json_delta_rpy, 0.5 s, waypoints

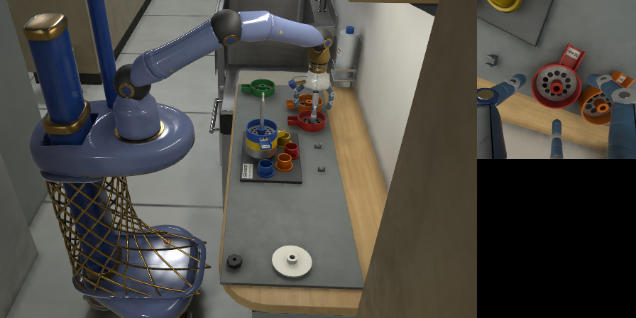R 629 135 933, 0 0 -100, 7 100 0, 107, tips 0 -61 147, 53 31 147, -53 31 147. Base. Camera 433 -1232 1742, -3 80 -60, 100 4 0

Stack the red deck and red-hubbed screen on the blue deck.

{"arm": {"position": {"x": -0.6, "y": 0.4, "z": -10.5}, "thumb": {"thumb_x": 0.0, "thumb_y": 0.4, "thumb_z": -0.2}, "index": {"index_x": -0.3, "index_y": -0.1, "index_z": 0.0}, "middle": {"middle_x": 0.3, "middle_y": -0.7, "middle_z": 0.0}}, "base": {"forward": 0.0, "left": 0.2, "turn_left": 0.0}}
